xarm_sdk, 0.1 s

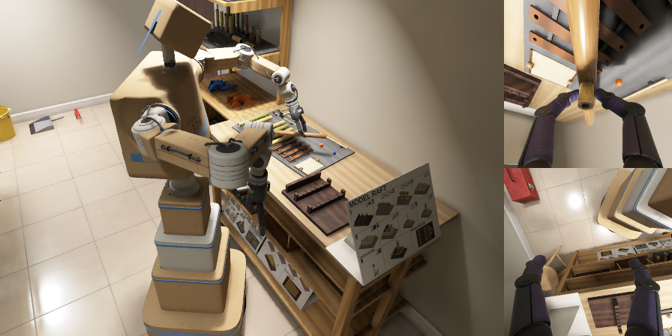R 316 -275 204, -4 -4 -100, -35 94 -3, 126, tips 0 -74 146, 0 74 147. L 529 402 119, 43 -21 -88, 26 96 -11, 18, tips 0 18 146, 0 -17 146. Base. Camera 350 -1081 1010, -4 80 -60, 100 6 1
right.set_servo_cartesian([316.3, -275.1, 204.1, -178.5, -2.9, -159.5])
right.set_gripper_position(850)
right.move_thumb(0.0, -74.4, 146.1)
right.move_index(0.0, 73.7, 146.7)
left.set_servo_cartesian([528.7, 401.9, 118.9, -173.0, 28.1, 168.4])
left.set_gripper_position(123)
left.move_thumb(0.0, 17.8, 145.7)
left.move_index(0.0, -17.1, 146.0)
base.move(0.0, 0.0, 0.0)

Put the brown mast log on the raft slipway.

right.move_index(0.0, 73.6, 146.8)
left.set_servo_cartesian([528.7, 401.7, 119.1, -173.0, 28.1, 168.4])
left.set_gripper_position(22)
left.move_thumb(0.0, 3.7, 140.0)
left.move_index(0.0, 3.5, 137.4)
base.move(-11.3, -0.1, -7.1)
